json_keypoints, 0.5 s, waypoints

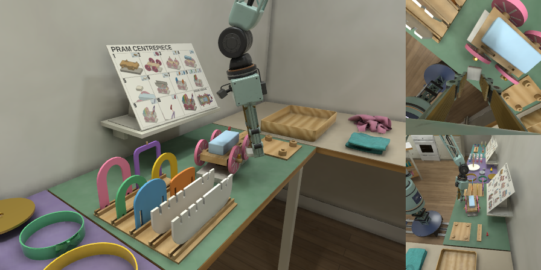R 663 -38 123, -19 -16 -97, 60 -80 1, 43. Base. Camera 302 731 462, 57 -75 -34, -80 -61 0
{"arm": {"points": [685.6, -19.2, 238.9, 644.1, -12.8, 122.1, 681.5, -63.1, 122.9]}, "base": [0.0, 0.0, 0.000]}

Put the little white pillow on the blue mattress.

{"arm": {"points": [775.0, 0.9, 298.4, 739.1, 19.7, 182.3, 753.0, -32.7, 182.2]}}
